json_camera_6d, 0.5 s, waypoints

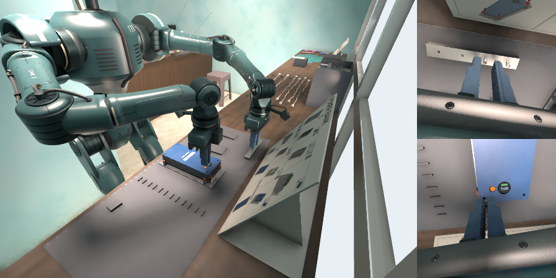R -8 61 588, 1 81 58, 39 -54 75, 5. L 170 15 747, -2 84 55, -57 44 -69, 17. Base. Camera 462, 2 -84 -54
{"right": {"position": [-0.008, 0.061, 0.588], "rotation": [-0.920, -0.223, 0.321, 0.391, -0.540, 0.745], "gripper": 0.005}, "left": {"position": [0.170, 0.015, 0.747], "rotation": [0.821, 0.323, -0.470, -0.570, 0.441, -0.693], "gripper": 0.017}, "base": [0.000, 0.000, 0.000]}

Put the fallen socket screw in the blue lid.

{"right": {"position": [-0.005, 0.067, 0.587], "rotation": [-0.999, -0.032, 0.018, 0.032, -0.545, 0.838], "gripper": 0.000}, "left": {"position": [0.170, 0.015, 0.747], "rotation": [0.821, 0.324, -0.470, -0.570, 0.441, -0.693], "gripper": 0.017}, "base": [0.000, 0.000, 0.000]}
